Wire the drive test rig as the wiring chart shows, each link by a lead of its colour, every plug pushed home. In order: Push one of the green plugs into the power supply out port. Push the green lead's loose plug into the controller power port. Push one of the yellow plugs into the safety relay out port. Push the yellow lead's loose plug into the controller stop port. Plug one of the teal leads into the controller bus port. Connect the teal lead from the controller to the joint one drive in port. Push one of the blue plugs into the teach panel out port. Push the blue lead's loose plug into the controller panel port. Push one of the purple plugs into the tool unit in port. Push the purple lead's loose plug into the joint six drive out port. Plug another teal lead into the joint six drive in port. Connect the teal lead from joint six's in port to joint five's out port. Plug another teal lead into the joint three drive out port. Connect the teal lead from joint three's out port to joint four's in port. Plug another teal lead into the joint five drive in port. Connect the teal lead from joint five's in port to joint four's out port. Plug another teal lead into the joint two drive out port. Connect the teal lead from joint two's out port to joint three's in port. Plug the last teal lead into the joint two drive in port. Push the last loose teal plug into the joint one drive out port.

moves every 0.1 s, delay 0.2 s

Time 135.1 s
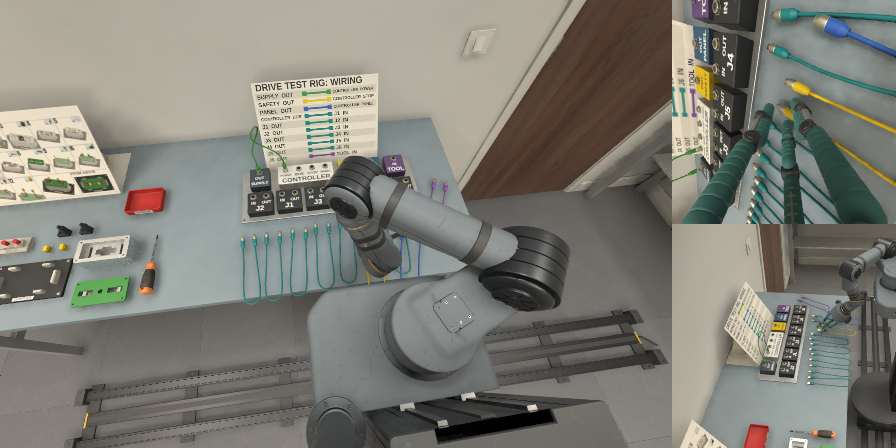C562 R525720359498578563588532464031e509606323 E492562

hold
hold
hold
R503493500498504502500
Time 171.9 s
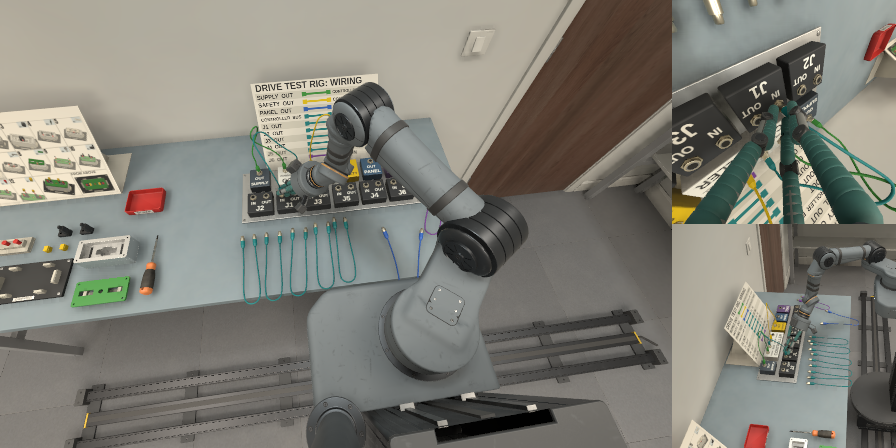C562 R456707391441575529428467439017e512596356 E492562

R499501500500500499511
hold
hold
hold
R501498500500500500503
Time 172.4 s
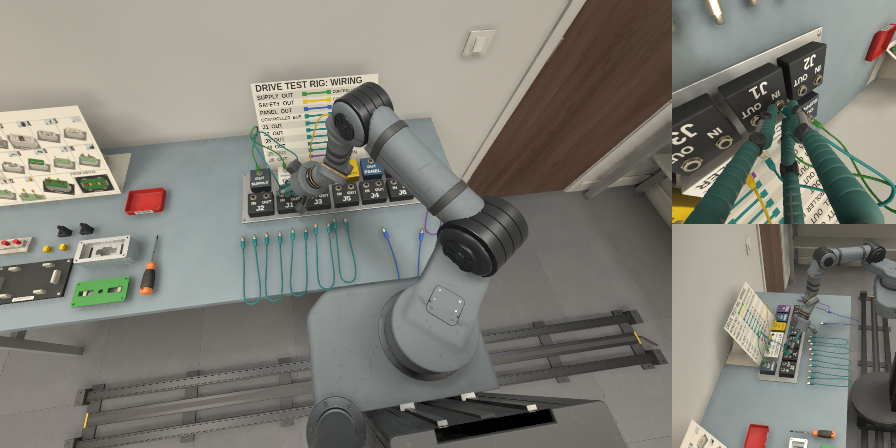C562 R456708391441576529428467439024e512595356 E492562

R507494497502498499500
R514490493504495497500
R522486489508491494500
R528484486511487492500
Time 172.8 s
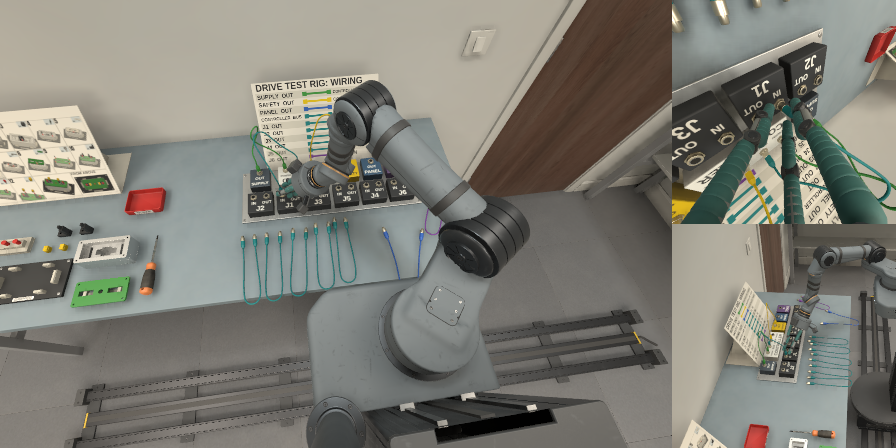C562 R458706390442576529429470437030e513594355 E492562

R531488483514483489500
R534493481517481486500
R536497480518479485500
R536499480518479484500
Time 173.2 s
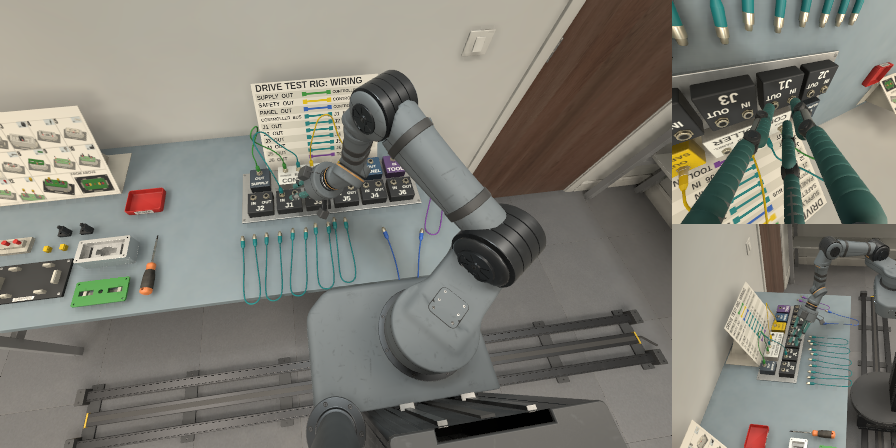C562 R469700384445578531439489421030e520586350 E492562

R536500481518479482500
R537501483517479481500
R539502485516479481500
R540503486516479481500
